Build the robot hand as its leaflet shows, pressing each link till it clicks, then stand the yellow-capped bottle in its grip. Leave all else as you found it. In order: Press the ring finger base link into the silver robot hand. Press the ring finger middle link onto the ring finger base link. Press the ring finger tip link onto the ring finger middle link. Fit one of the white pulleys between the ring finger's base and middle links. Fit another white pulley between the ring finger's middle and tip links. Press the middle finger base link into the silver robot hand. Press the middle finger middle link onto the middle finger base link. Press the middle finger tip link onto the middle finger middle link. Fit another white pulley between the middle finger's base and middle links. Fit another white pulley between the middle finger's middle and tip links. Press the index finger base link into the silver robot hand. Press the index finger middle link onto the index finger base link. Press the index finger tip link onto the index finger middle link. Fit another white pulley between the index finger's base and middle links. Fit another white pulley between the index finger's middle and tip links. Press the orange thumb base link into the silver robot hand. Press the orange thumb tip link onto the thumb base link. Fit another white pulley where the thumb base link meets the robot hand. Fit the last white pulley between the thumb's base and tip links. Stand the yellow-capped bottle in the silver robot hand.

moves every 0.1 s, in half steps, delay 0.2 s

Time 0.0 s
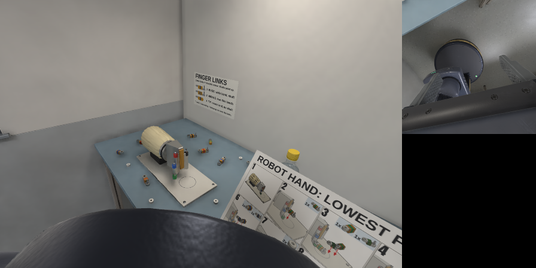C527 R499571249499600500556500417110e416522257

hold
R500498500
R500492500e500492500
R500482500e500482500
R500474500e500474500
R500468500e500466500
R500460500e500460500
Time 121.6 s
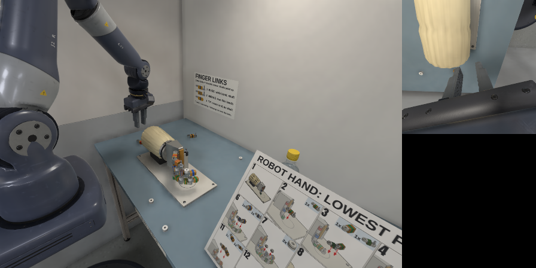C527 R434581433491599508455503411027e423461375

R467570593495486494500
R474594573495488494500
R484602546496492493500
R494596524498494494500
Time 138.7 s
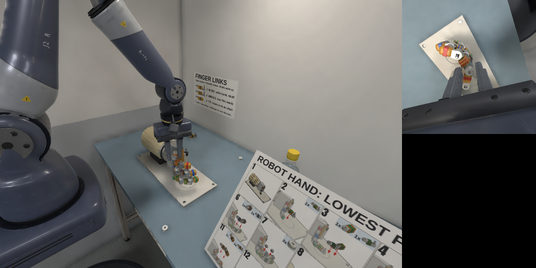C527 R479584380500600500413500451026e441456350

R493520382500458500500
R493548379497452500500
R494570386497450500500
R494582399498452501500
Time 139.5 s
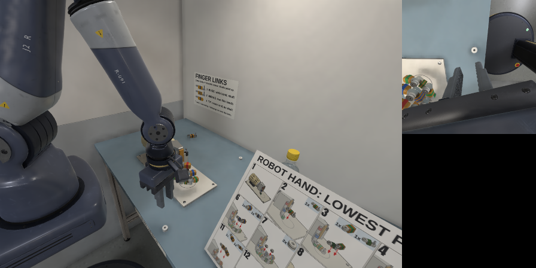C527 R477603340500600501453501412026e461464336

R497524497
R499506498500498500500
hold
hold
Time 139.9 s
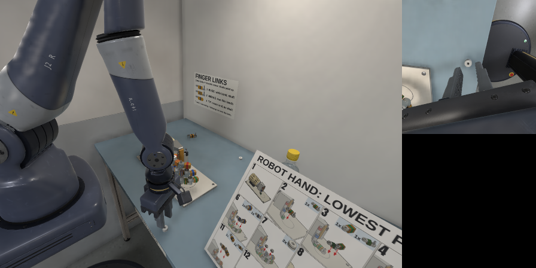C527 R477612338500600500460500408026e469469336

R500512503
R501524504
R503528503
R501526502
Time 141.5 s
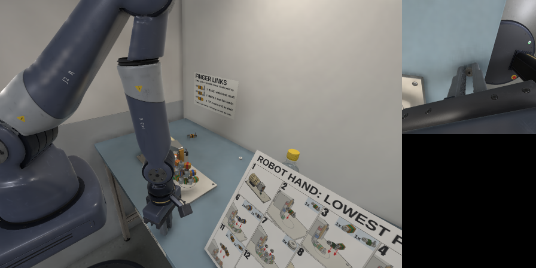C527 R478622338500600500460500408014e478478338

R499462498
R499454498
R497468500
hold
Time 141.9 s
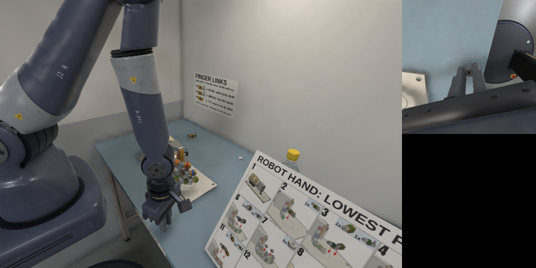C527 R478616338500600500460500408014e471471337

R500500500
hold
R500496500
R501472502
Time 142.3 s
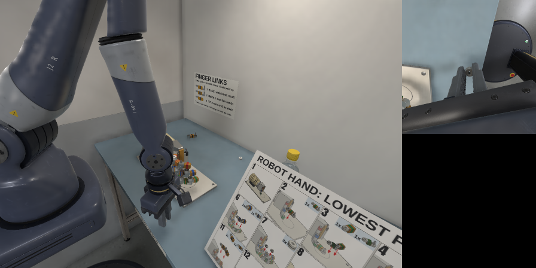C527 R477613338500600500460500408014e470470336

R501444507
R503418519
R506406534
R514408556
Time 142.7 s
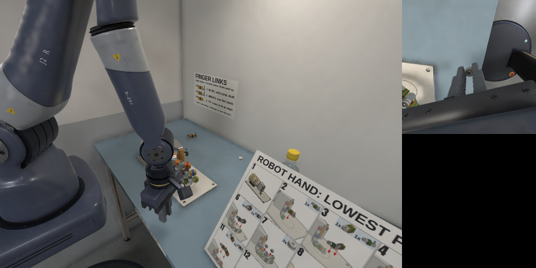C527 R478602340500600500460500408014e457461336

R519422576
R523442591
R526458600
R524472595
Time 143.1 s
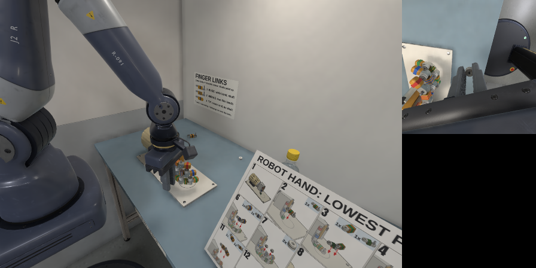C527 R482585356501600500460500408014e441454340

R522484584
R517502559
R510514533
R503510513
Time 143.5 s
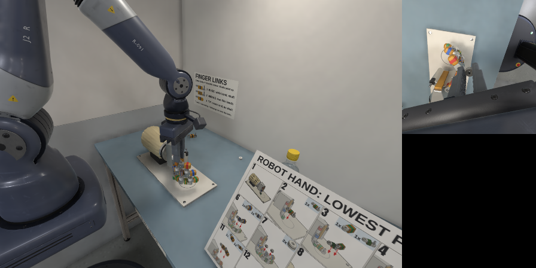C527 R486581373500600500460500408014e442455347

hold
R500500500
hold
hold
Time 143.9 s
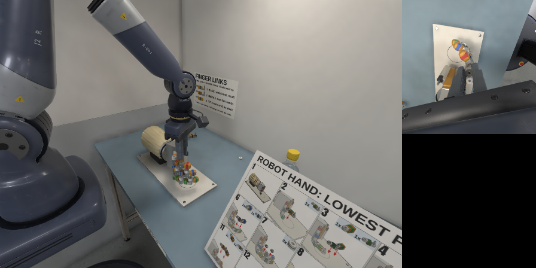C527 R487583375500600500460500408014e443456348

hold
R499502498
R497506497
R497510497
R499510498
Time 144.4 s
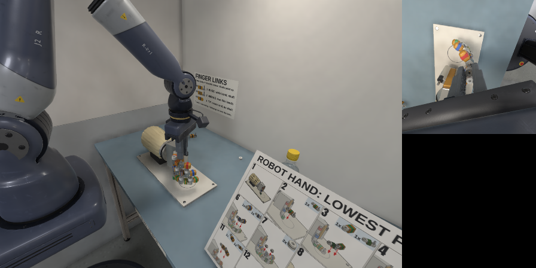C527 R486584375500600500460500408014e444456349

R499510498
R500510500
R500512500
R500510500
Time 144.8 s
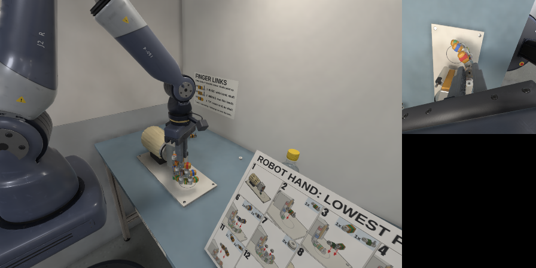C527 R486586375500600500460500408014e445457350

R499510498
R500512500
R500508500
hold
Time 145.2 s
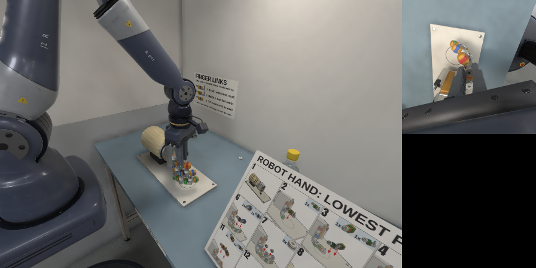C527 R486588375500600500460500408014e447458351

hold
hold
R500500500500500500515
R502500499500500500512
hold
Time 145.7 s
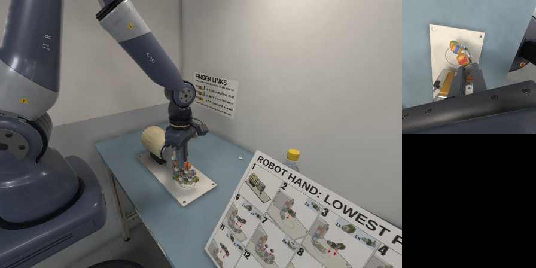C527 R486589375500600500460500408017e447459351

R499498498
R499494498
R499476498
R501454507500498500500
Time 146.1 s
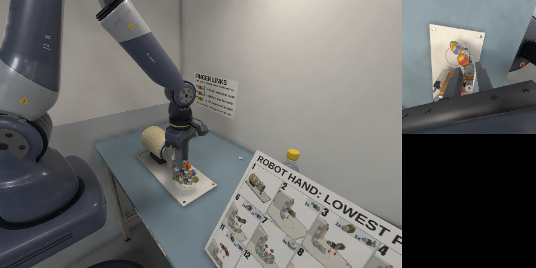C527 R486588375500600500460500408026e447458351

R511438540500490497500
R522440577500484497500
R528474605502478496500
R533514620502476496500
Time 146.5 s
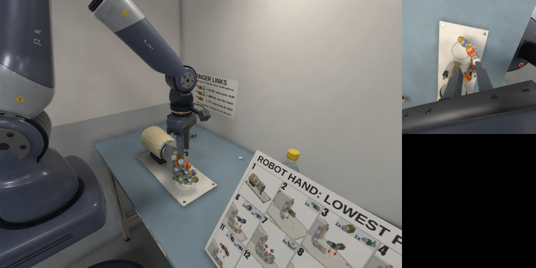C527 R489577384502600500466501406026e441456350

R530538623502474496500
R527548622502470493500
R520550623502468493500
R511550623502468493500
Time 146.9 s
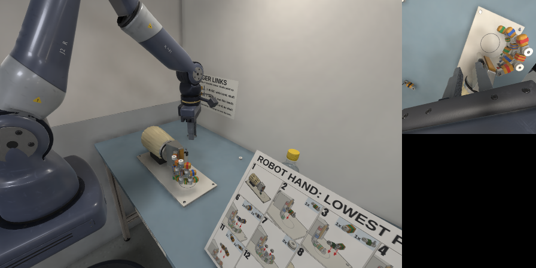C527 R495583411505600501486502401026e449465366

R504550624503468492500
R498552623502466490500
R493552623501468492500
R488552624501470492500
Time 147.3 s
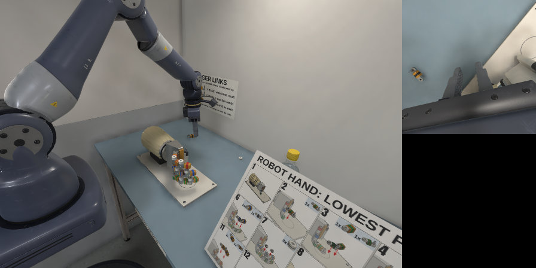C527 R496594438510599504511503401026e452480384

R486550621500472494500
R483548618500474494500
R482544608500480494500
R483538594500484494500
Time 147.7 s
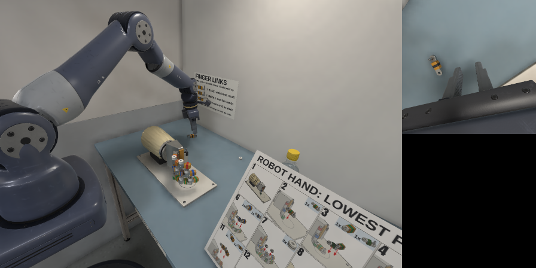C527 R492605465514599505532501405026e451499400

R488528566502488496500
R490518540
R497508518
hold
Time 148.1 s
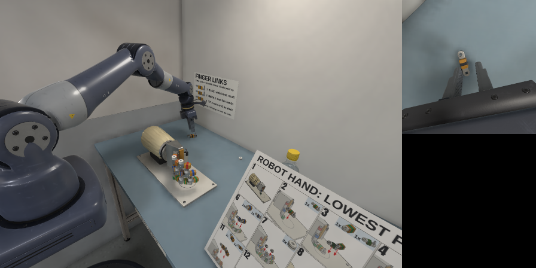C527 R489611481516599506540500408026e449515408

hold
hold
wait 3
R500498497500498500500
hold
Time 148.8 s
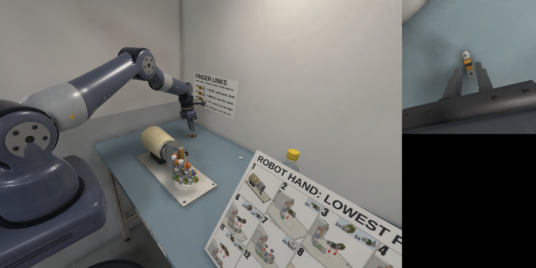C527 R489612482516598507540500408026e449516409

hold
R497514500
R496528501
R497536500
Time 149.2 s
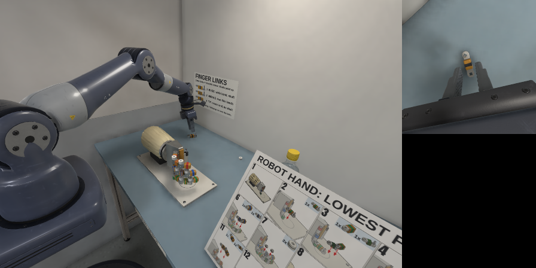C527 R489613482516599507541500409026e449517409

R499534498
R500530497
R499520498
R499510498
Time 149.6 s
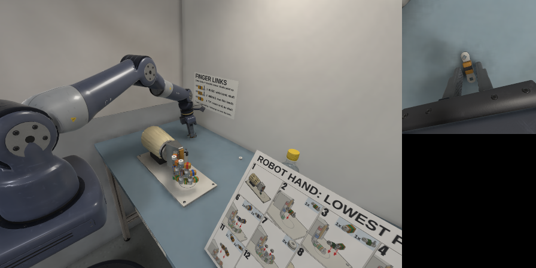C527 R489621482516599507541500409026e449523410

R500504497502498499474
R500500497
R500498497500500500500
hold
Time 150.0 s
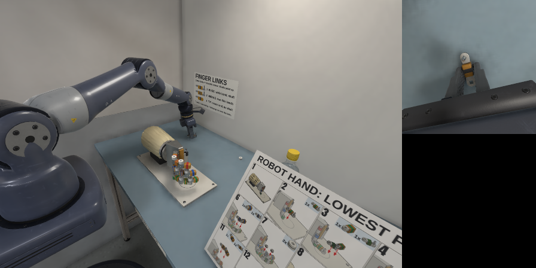C527 R489623482516598507541500409015e449523410

R500496497
R500486497
R500474497
R500458497
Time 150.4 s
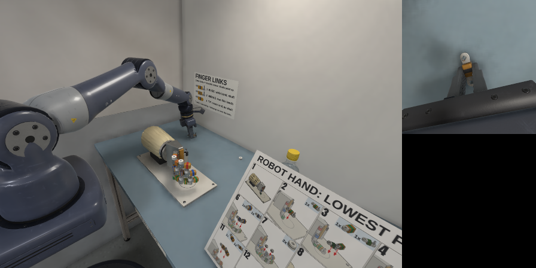C527 R489622482516598507541500409015e449523410

R500452497
R499466498
hold
hold
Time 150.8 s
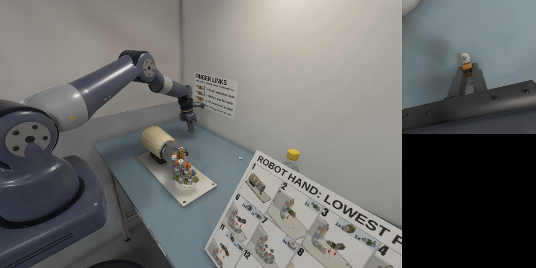C527 R489614482516598507541500409015e449517409

hold
R501486470500504500500
R503472439500510500500
R504460410501516502500
R503456391500522503500
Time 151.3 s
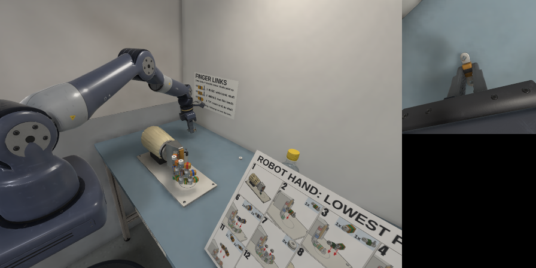C527 R489611476516598507538500407015e449509406

R503450384498528501500
R503450381498532501500
R503452381498534501500
R504452380498536501500
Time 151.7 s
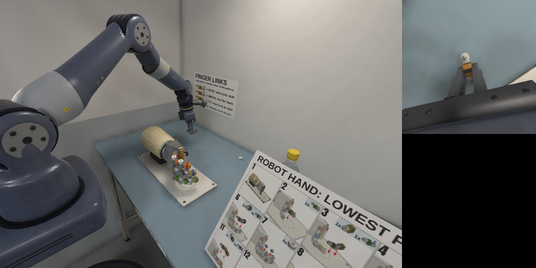C527 R490603455516599504522501402015e449487394

R503452381498536501500
R503454378498536501500
R504460380499532498500
R504466380499530498500
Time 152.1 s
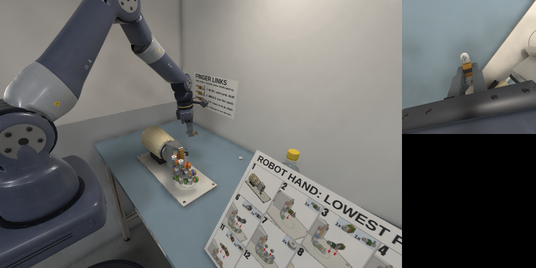C527 R491591426516599499492501400015e447472378

R502476390497524500500
R502490405497518500500
R503508436499512498500
R502518466500508500500
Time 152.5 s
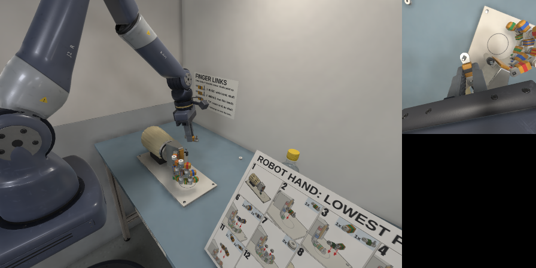C527 R492586402517599496474500404015e445463365

R501514486
hold
hold
hold
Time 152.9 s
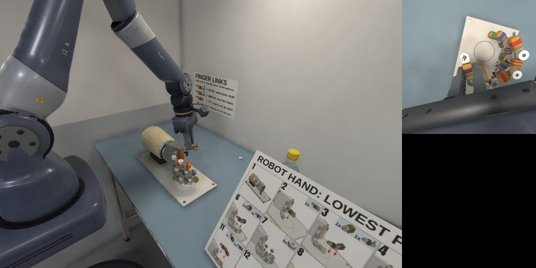C527 R492589398516599495470500405015e447463364

hold
hold
R500500500
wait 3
R499502498
R499506498
R499510498500498500500
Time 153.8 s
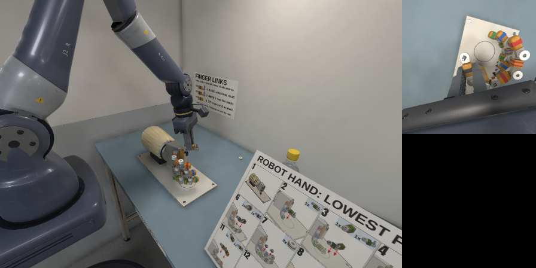C527 R492589398516599495470500405015e447463364

R499510498
R499510498
R499510498
R499510498
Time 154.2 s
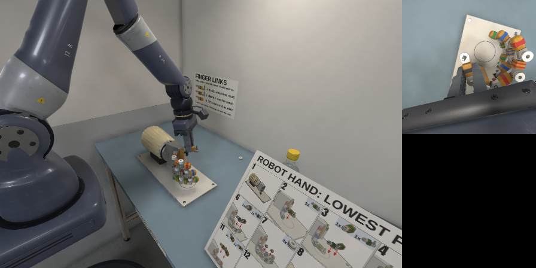C527 R492591398516599495471500404015e448464366

R499510498
R499512498
R499512498
R499510498
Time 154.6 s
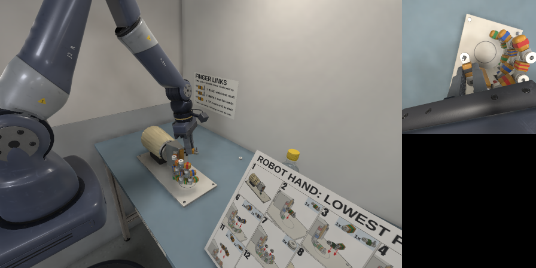C527 R492594398517598495471500404015e449466367

R499510498
R499514498
R499516498
hold
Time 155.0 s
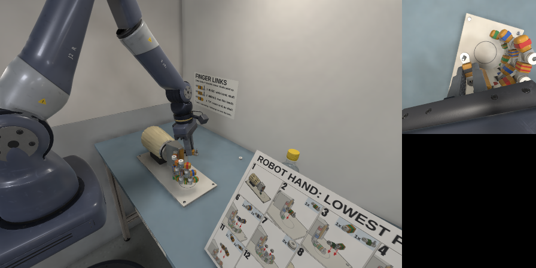C527 R492596398516599495471500404015e450467368

hold
R499502498
R499500498500500500515
R499498498500500500512
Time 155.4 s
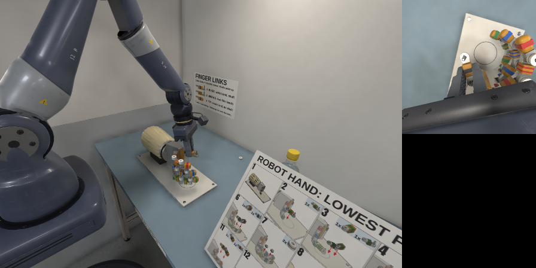C527 R492596398517598495471500404015e450467368

hold
hold
R500496500
R499478498
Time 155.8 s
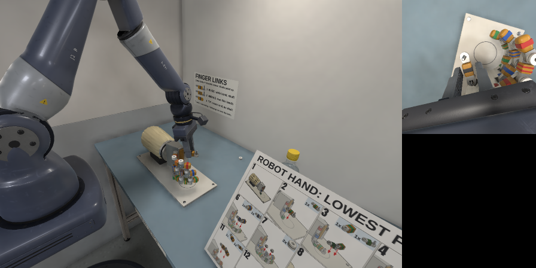C527 R492596398517598494471499404027e450467368

R503458497503504500500
R529438496506520500500
R560432493510538499500
R593464491514558498500
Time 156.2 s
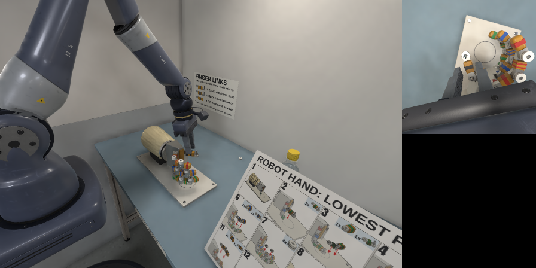C527 R497586398516599496461502408027e448463364

R616502490518574500500
R618528490520582501500
R610536489521584500500
R604540492521586500500
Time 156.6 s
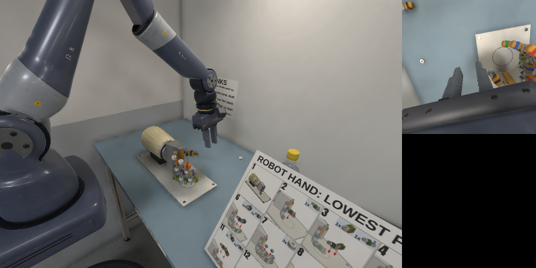C527 R518586397515599500423511438027e459469361

R600540493521586503500
R600544493520586504500
R601546492520586504500
R607550492521586506500
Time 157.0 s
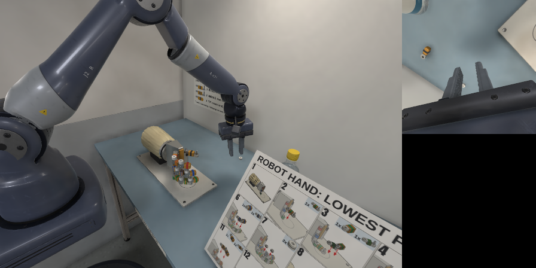C527 R541595395513599505401513500027e475483361

R608550491519582507500
R603546490515570505500
R587540493511552504500
R563530496508534503500
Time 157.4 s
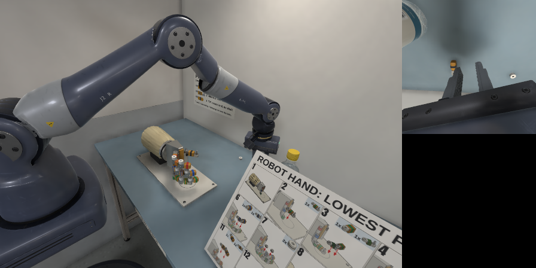C527 R564606394512599510419504558027e489504360

R541518496506520500500
R519506497
R504502499
hold
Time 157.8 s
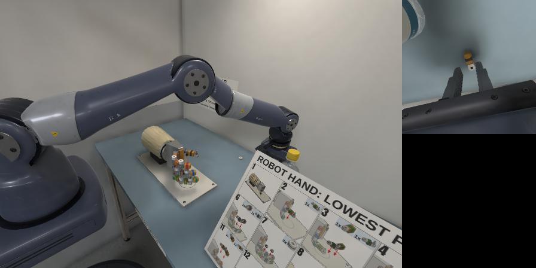C527 R574611393512598512431500572027e494518359

R498498501500500500500
hold
hold
hold
hold
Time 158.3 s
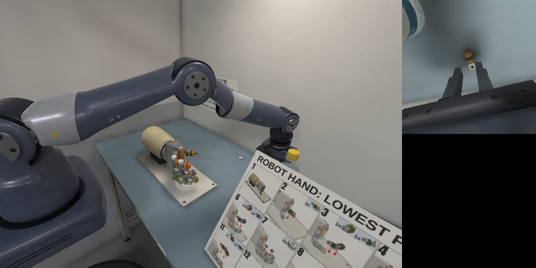C527 R574611394512598512431500572027e494518359

R500516503500498500500
R501534504500494500500
R500542503
R500538500
R500532500
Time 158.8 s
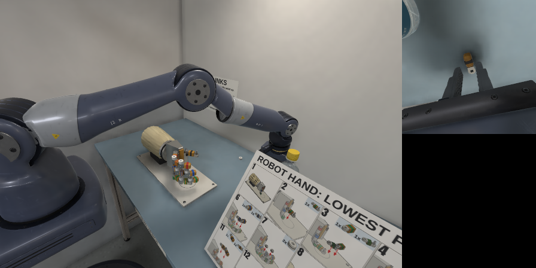C527 R575618394512599512429500570027e495524359

R500524500
R497512500
R497506500500500500473
hold
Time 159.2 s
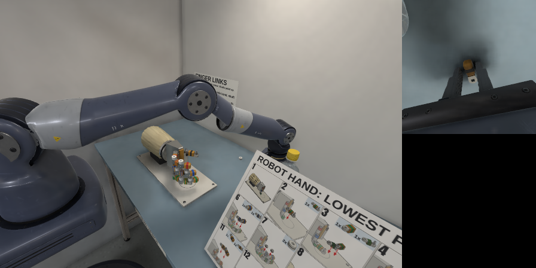C527 R575623394512599512429500570027e496528360

R499500498
hold
R499496498
R499486498
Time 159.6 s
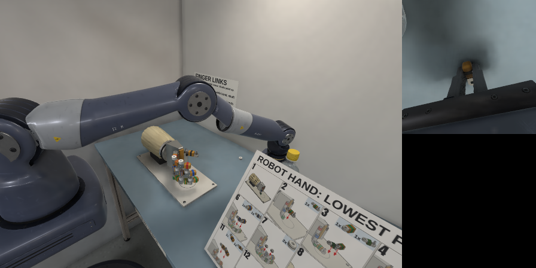C527 R575623394512599512429500570015e496529360

R499474498
R497460500
R497454500
R497466500
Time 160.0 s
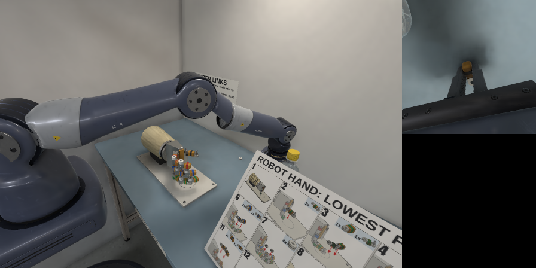C527 R575617394512598512429500570015e496525359

hold
R499498498
hold
R494496500500498500500
